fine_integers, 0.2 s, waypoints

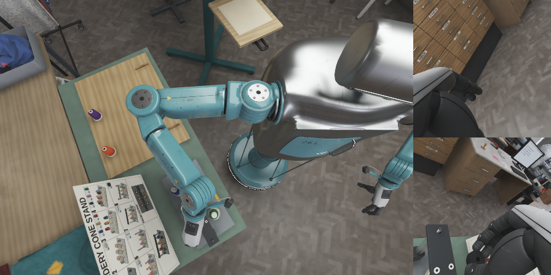R 403 -408 233, 0 -1 -100, 96 -27 0, 19, tips 15 29 124, 21 63 125, 4 64 125. L 294 324 -14, 0 0 -100, -100 0 0, 96, tips 15 12 123, 21 -106 124, 4 -106 125. Base. Camera 314 -357 928, -31 -3 -95, -2 100 -3
40253,-40788,23322,24987,18982,-68,1926,1510,2912,12410,2117,6289,12526,400,6388,12483,29441,32449,-1427,-22212,22211,9,9600,1517,1195,12311,2120,-10563,12425,410,-10616,12530,0,0,0

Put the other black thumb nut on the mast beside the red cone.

43074,-37299,24248,23375,21009,72,461,1615,4300,12010,2043,5333,12235,444,5916,12307,29444,32454,-1430,-22214,22215,0,9600,1517,1195,12311,2121,-10562,12425,410,-10615,12531,-3,-1,-1
